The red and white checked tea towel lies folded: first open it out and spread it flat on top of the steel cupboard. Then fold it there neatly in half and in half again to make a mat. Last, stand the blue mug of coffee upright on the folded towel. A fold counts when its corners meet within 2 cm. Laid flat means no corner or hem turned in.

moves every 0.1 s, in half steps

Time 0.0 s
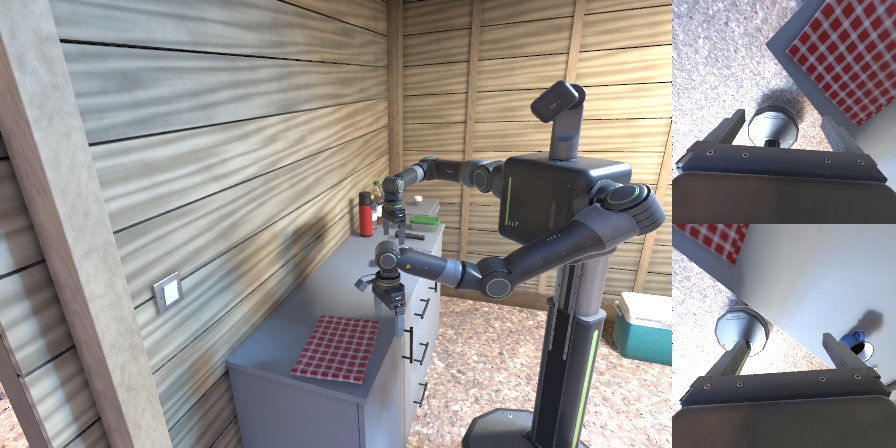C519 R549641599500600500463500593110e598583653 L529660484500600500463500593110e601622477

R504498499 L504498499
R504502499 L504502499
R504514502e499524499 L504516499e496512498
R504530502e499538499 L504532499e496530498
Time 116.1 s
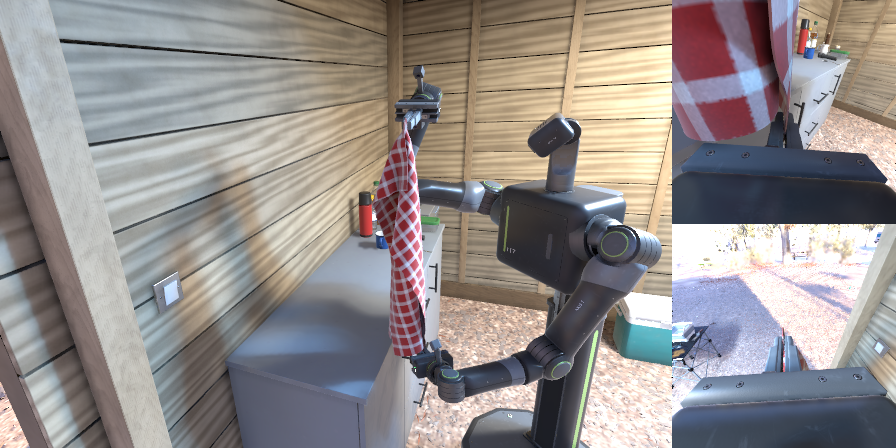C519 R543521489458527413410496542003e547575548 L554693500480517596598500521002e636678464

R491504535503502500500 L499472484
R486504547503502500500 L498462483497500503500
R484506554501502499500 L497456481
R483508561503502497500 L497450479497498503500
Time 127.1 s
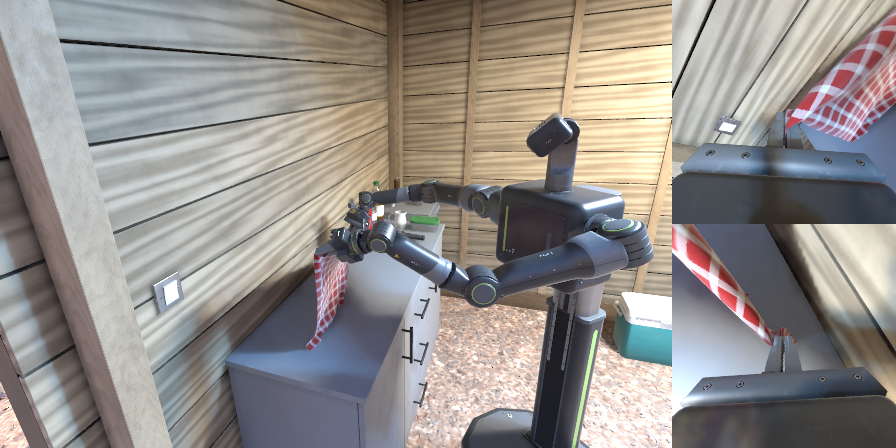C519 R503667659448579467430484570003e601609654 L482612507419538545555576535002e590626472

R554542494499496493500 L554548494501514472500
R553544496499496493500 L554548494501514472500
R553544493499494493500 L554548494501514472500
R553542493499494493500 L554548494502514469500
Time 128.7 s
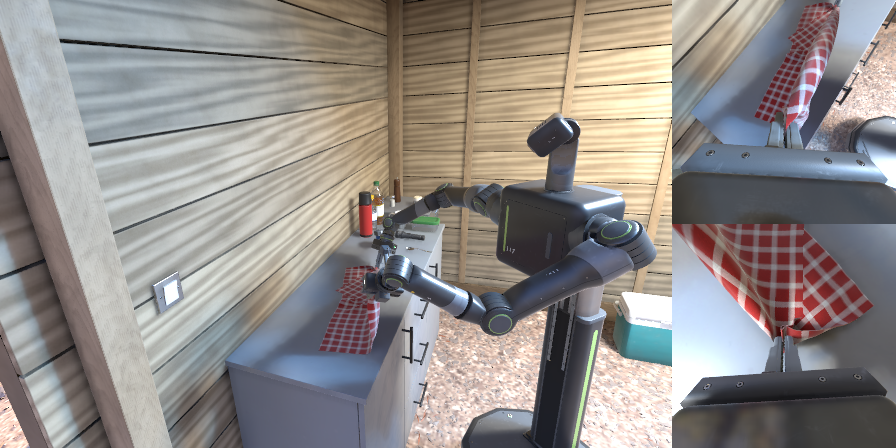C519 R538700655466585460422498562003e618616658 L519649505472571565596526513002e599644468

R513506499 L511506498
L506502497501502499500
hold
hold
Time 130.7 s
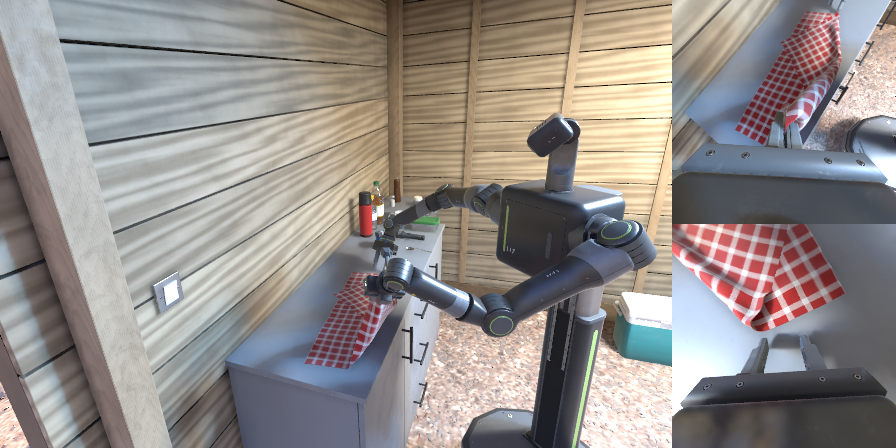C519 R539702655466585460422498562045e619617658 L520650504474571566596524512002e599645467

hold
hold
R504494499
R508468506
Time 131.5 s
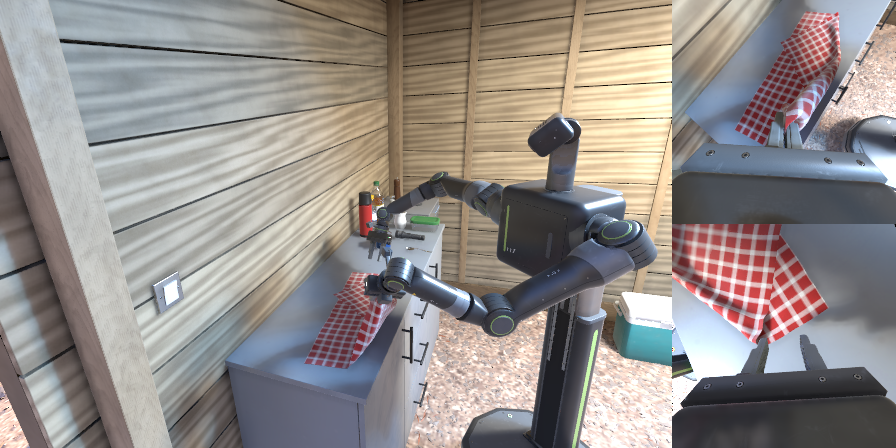C519 R531687651474591467430506571045e612603658 L520650504474571566596524513002e599645467

R422478449509540468500
R423492448510544469500
R425498441512548468500
R426500430514552468500
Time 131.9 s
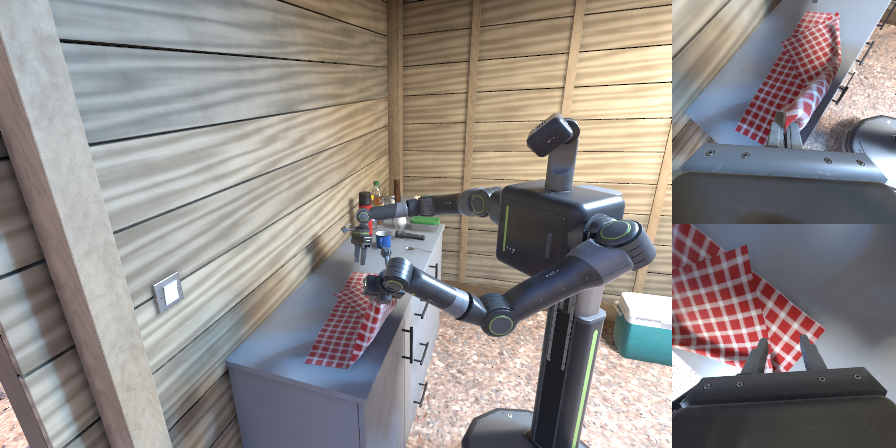C519 R514686639489597481461514591045e596624649 L520650505474571566596524512002e599645468

R428504420519554470500
R435508416520548474500 L503498497
R446512419518538478500
R458512430516528482500 L506496500
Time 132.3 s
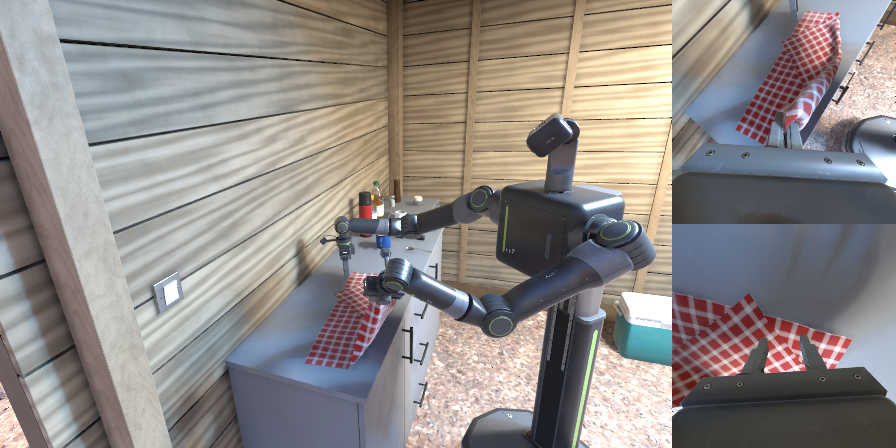C519 R499688621504600495496505600045e573638625 L519650504474571566596524513002e599645468

R472510442512516489500
R482506459507508493500
R495502483
R503498494
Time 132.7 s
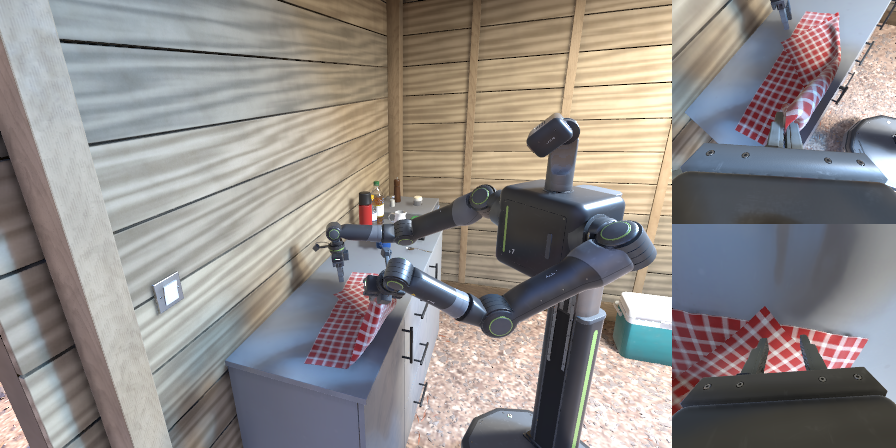C519 R495690614509600500502500600045e564639613 L520650504474571566596524512002e599645468

hold
hold
hold
hold
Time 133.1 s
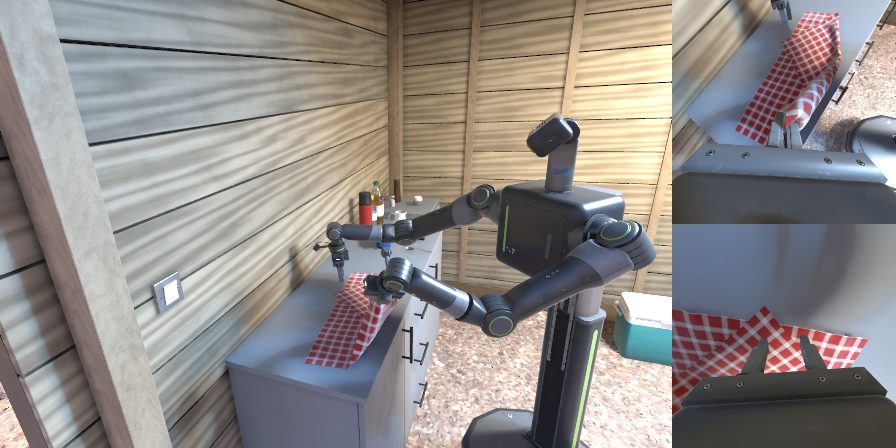C519 R495690614509600500502500600045e564639613 L520650505474571566596524512002e599645468

hold
R504496496
hold
hold
R504498499
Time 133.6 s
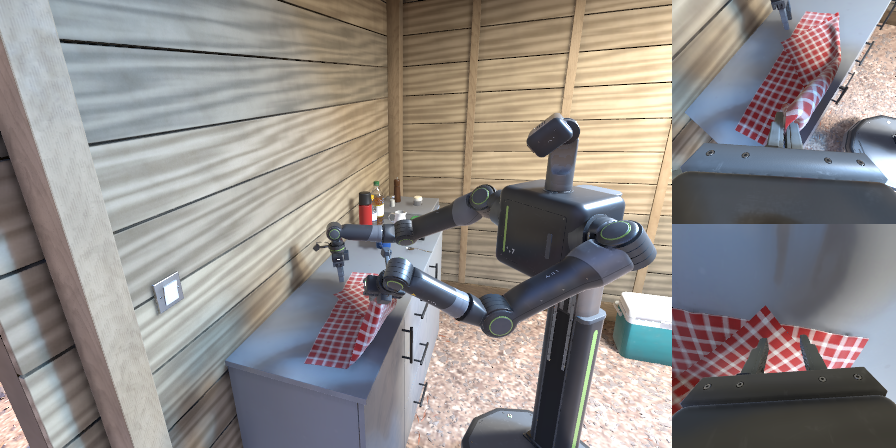C519 R495690614509600500502500600045e565639613 L520650505474571566596524512002e599645468

R503500497500502500495
R500512482500512500500
R493528463501522501500
R492536459501526501500
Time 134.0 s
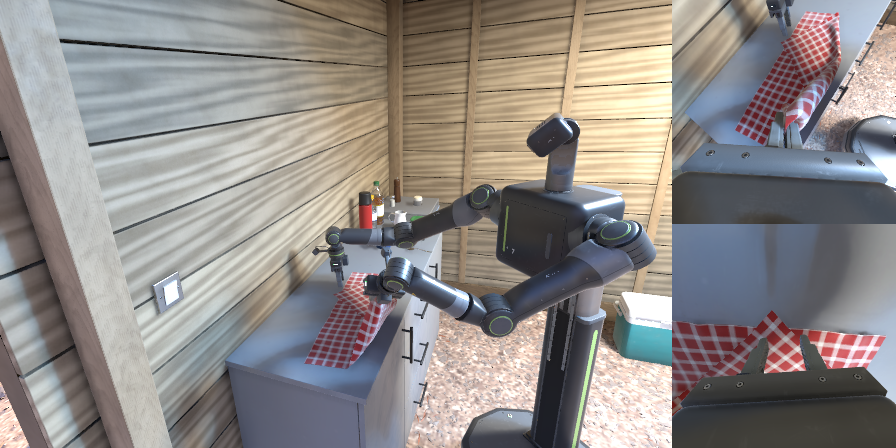C519 R494694609509600499513500599044e564641610 L520650505474571566596524512002e599645468

R493534463500524500500
R497530476500516500500
R501528486
R502524493
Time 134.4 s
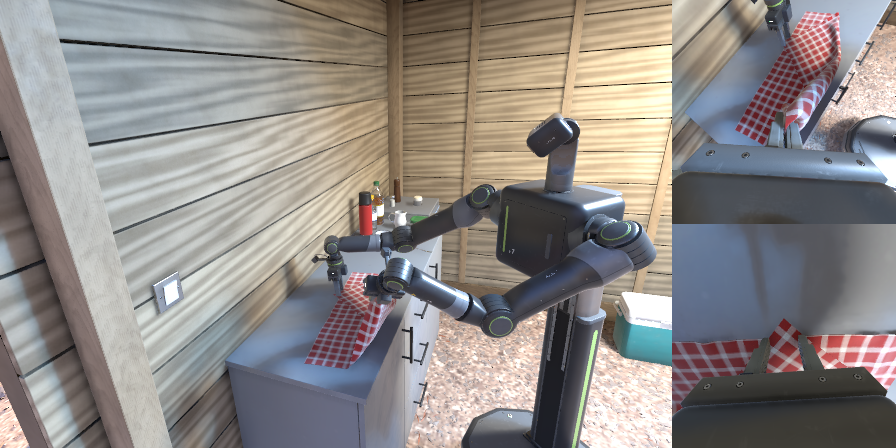C519 R493702605509600498523500597040e562643604 L520650504474571566596524512002e599645468

R504518496
R504510496
hold
R504498499
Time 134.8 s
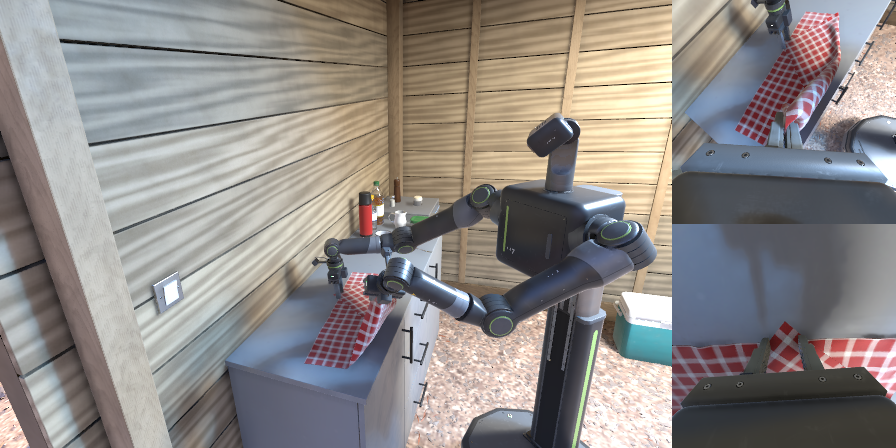C519 R492704604509600498523500597040e562643603 L520650505474571566596524512002e599645468

hold
hold
R504500499
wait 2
R504500499499500501490
R504500499499500501490
R504500499500500500490
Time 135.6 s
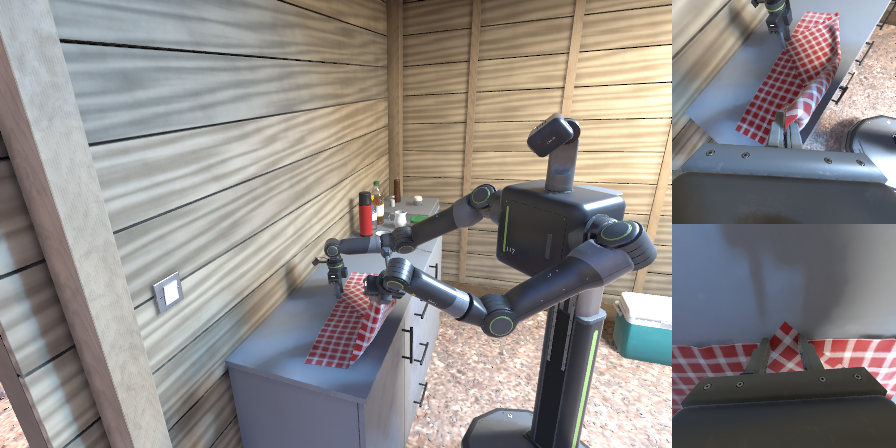C519 R492704604508600498523500597040e562644603 L520650504474571566596524512002e599645468

hold
R504500499500500500490
R504500499500500500490
R504500499500500500490
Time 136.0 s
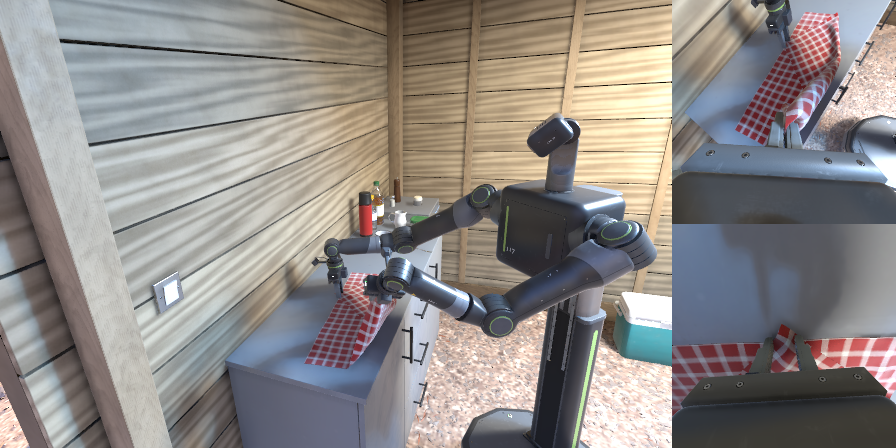C519 R492704604509600498523500597030e561643603 L520650504474571566596524512002e599645468

R504500499499500501490
R504500499499500501490
R504500499500500500490
R506500497500500500492
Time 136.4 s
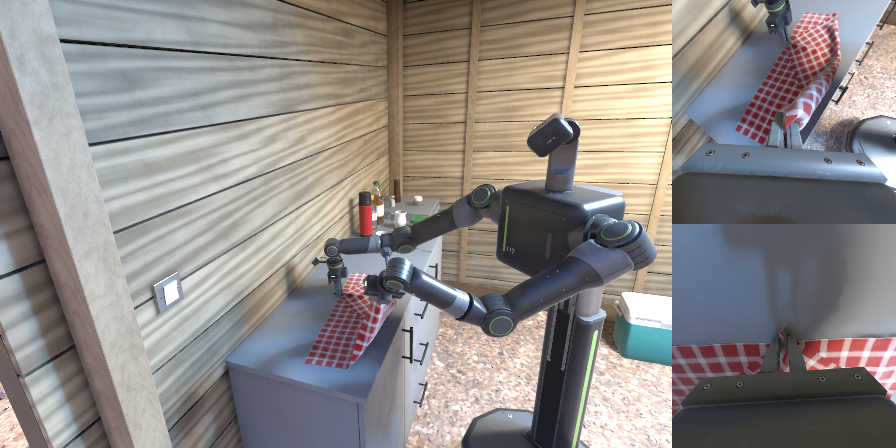C519 R492704604508600498523500597006e561643603 L520650505474571566596524512002e599645468

R506500497500500500494
hold
hold
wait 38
R511478501504500502500
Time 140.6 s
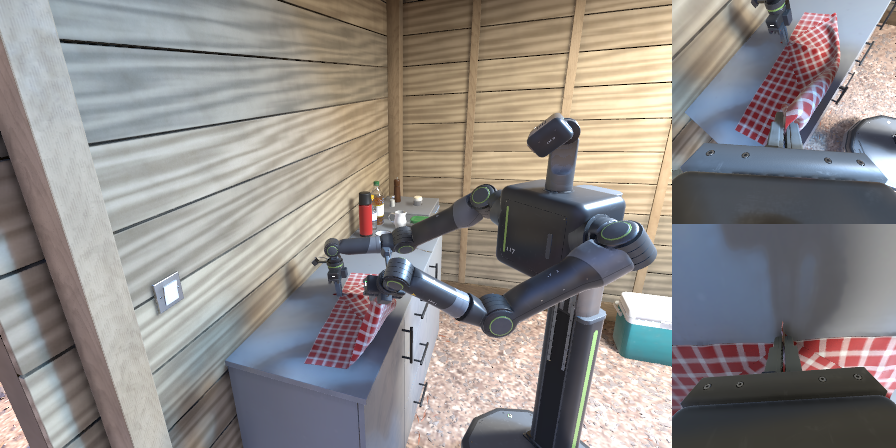C519 R492704604508600498523500597003e562644603 L520650504474571566596524512002e599645468

R521456502508500500500
R534446507
R539450508503500500500
R529468506503500500500
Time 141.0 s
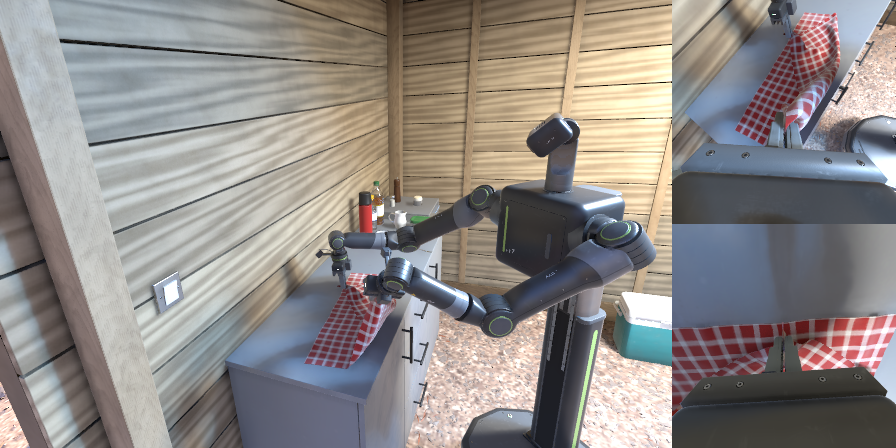C519 R497695605508600502523496597003e567646611 L520650505474571566596524512002e599645468

hold
hold
hold
hold
